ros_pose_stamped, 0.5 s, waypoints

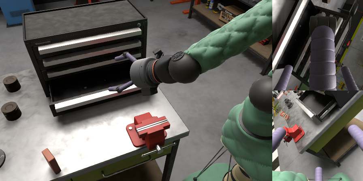R 460 -68 347, 28 89 -37, 95 -32 -7, 102. L 242 624 410, 71 46 -53, 1 75 66, 102. Camera -266 775 856, 67 -27 -69, -38 -93 0
right_pose: {position: {x: 0.4599, y: -0.0684, z: 0.3474}, orientation: {x: -0.682, y: -0.467, z: -0.441, w: 0.349}}
right_gripper: {position: 0.1019}
left_pose: {position: {x: 0.2425, y: 0.6236, z: 0.4096}, orientation: {x: 0.138, y: 0.865, z: 0.324, w: 0.358}}
left_gripper: {position: 0.1020}

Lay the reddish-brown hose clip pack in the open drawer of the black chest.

right_pose: {position: {x: 0.4600, y: -0.0681, z: 0.3474}, orientation: {x: -0.682, y: -0.467, z: -0.441, w: 0.349}}
left_pose: {position: {x: 0.2529, y: 0.7086, z: 0.3822}, orientation: {x: 0.334, y: 0.854, z: 0.383, w: 0.108}}
